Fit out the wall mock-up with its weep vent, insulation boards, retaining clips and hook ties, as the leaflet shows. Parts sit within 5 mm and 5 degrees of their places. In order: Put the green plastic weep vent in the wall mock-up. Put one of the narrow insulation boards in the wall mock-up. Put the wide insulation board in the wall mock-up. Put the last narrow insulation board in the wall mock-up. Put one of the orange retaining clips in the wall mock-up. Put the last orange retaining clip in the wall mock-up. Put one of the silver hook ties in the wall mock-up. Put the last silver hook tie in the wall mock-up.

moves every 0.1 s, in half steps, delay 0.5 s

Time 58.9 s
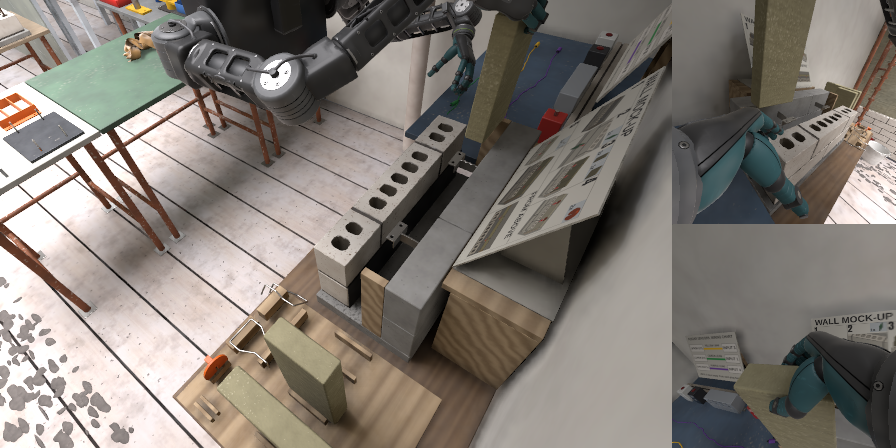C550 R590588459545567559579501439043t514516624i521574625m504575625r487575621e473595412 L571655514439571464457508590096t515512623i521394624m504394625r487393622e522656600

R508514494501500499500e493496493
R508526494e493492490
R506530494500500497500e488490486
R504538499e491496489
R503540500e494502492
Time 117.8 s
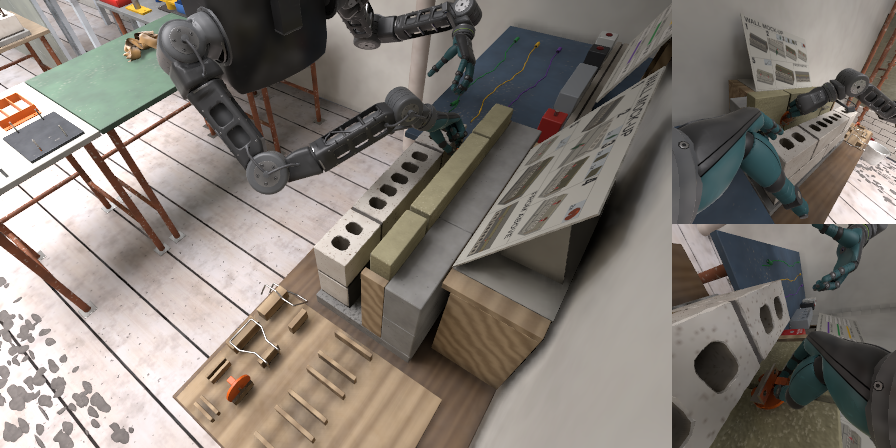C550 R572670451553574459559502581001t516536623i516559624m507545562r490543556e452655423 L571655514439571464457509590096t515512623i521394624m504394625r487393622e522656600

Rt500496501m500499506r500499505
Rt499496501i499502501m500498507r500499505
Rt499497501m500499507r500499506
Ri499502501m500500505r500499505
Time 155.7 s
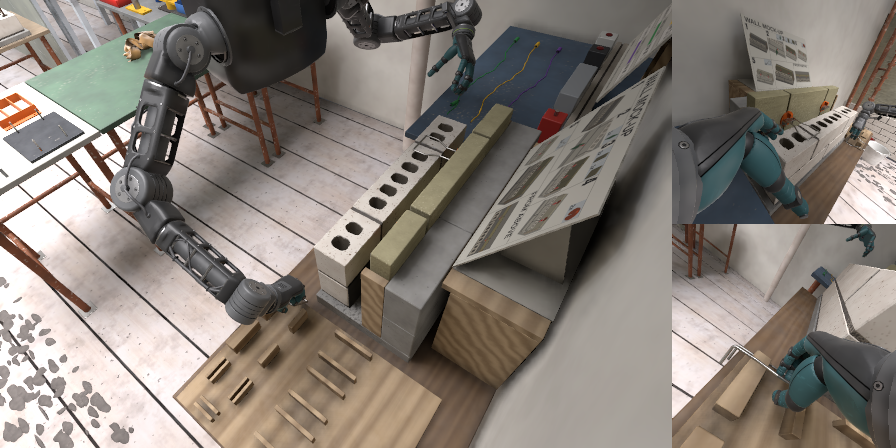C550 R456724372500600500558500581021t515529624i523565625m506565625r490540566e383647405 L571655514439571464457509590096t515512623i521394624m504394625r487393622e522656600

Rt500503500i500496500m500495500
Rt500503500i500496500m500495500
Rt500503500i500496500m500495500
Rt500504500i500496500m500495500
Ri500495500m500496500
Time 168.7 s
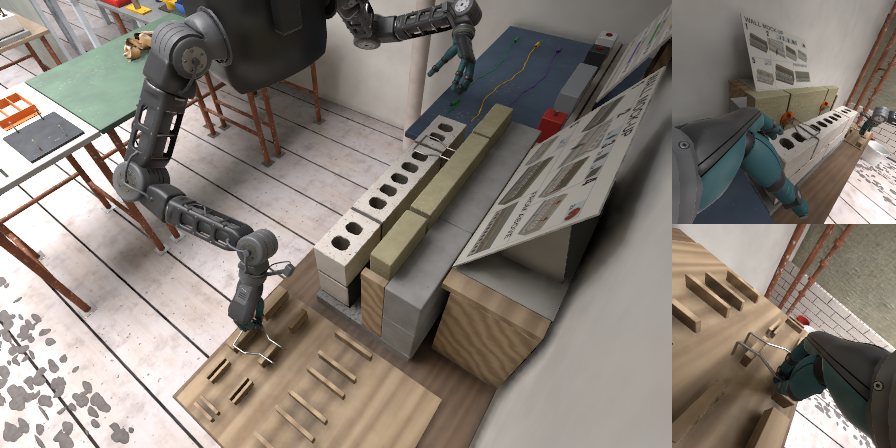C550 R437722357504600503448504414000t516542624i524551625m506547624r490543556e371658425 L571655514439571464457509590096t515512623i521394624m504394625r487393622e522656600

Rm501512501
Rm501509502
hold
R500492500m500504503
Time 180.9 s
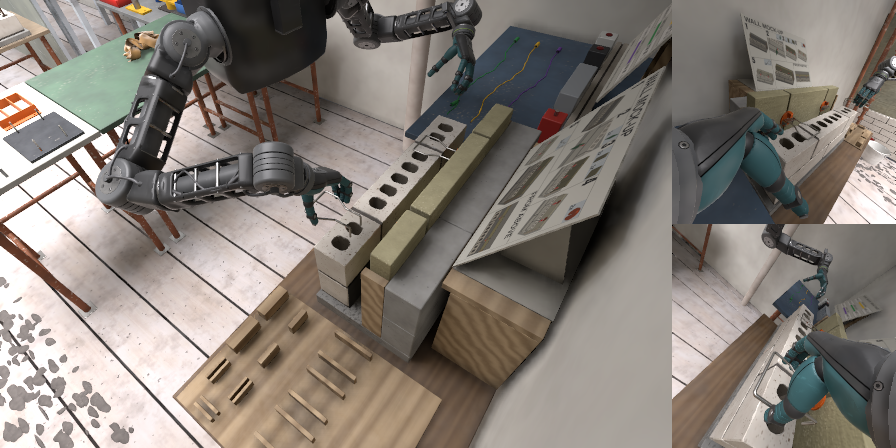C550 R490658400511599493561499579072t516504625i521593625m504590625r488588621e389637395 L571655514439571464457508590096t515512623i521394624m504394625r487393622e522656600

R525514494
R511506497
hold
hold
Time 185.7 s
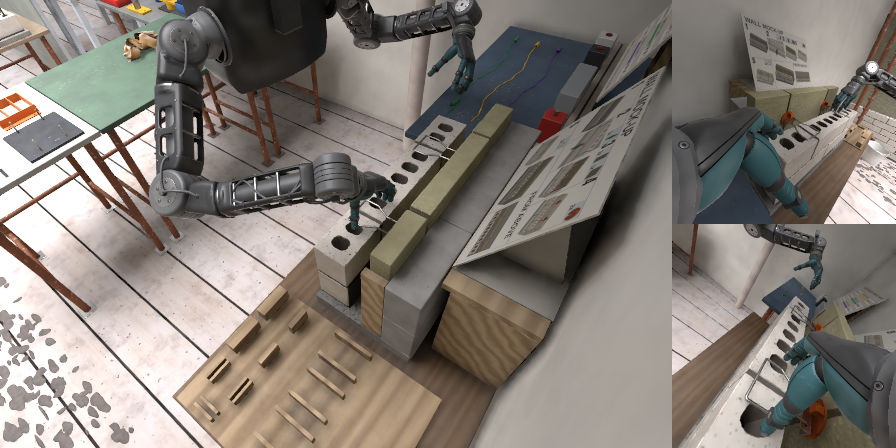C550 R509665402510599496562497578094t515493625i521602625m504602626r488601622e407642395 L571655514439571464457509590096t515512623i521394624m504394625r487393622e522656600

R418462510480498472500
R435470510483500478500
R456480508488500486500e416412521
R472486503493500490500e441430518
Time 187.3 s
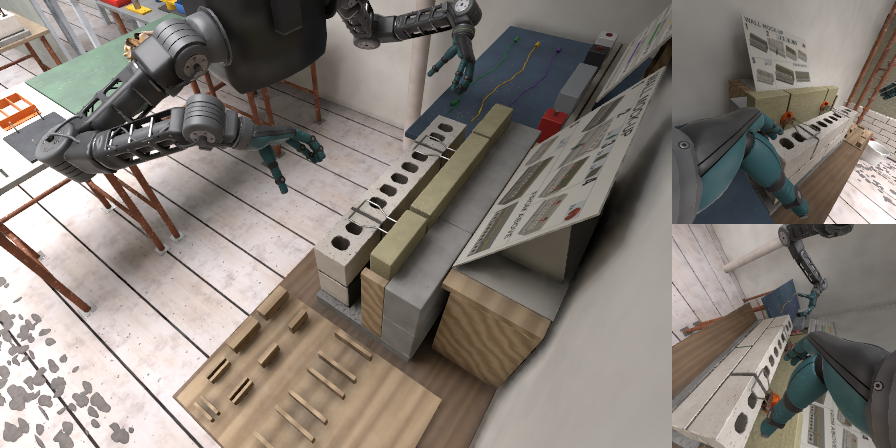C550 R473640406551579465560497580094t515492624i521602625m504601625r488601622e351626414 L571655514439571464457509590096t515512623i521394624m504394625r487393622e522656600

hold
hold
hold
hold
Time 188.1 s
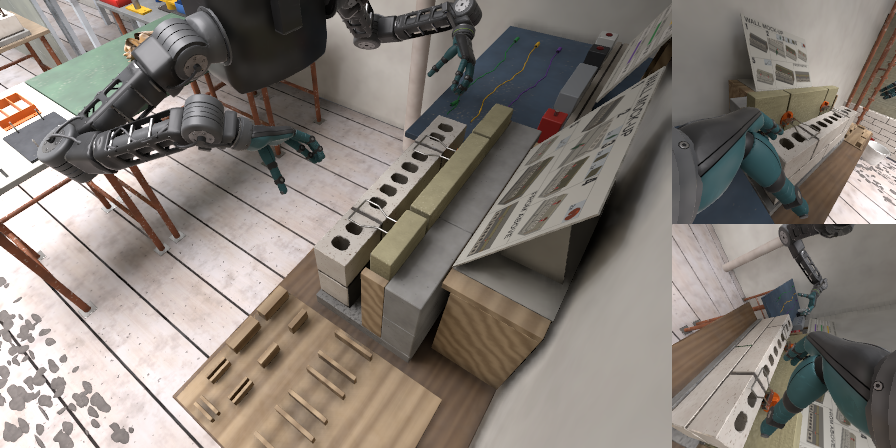C550 R472640406551578465560497580094t515492624i521602625m504601625r488601622e351626415 L571655514439571464457509590096t515512623i521394624m504394625r487393622e522656600

hold
hold
hold
hold
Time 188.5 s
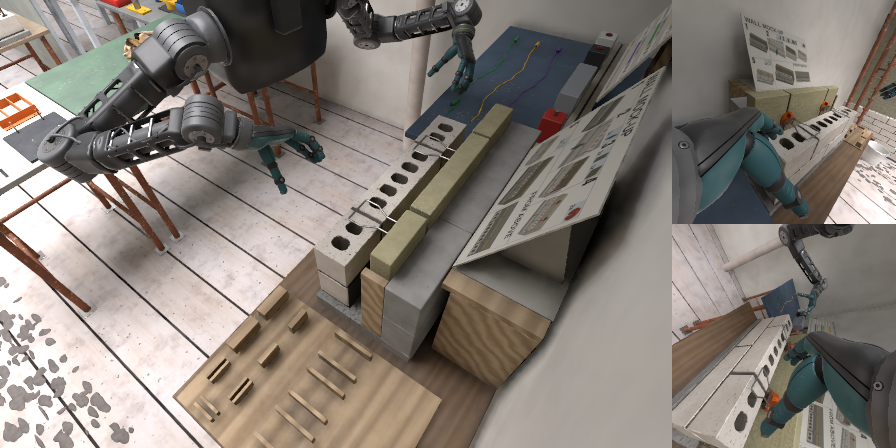C550 R472640406551578465560497580094t515492624i521602625m504601625r488601622e351626415 L571655514439571464457509590096t515512623i521394624m504394625r487393622e522656600

done
